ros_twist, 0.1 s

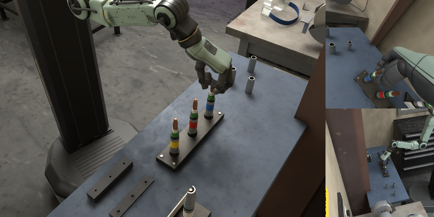R 586 196 154, 0 0 -100, 82 57 0, 17, tips 20 38 148, 30 74 150, 8 74 150, -13 48 80. Base. Camera 1077 -351 767, -57 43 -70, 60 80 0

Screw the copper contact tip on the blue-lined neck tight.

twist: {linear: {x: -0.001, y: -0.003, z: -0.001}, angular: {x: 0.00, y: 0.01, z: 1.22}}
gripper: {position: 0.017}
thumb: {thumb_x: 0.000, thumb_y: 0.000, thumb_z: 0.000}
index: {index_x: 0.000, index_y: 0.000, index_z: 0.000}
middle: {middle_x: 0.000, middle_y: 0.000, middle_z: 0.000}
ring: {ring_x: 0.000, ring_y: 0.000, ring_z: 0.000}
cmd_vel: {linear: {x: 0.000, y: 0.000}, angular: {z: 0.00}}
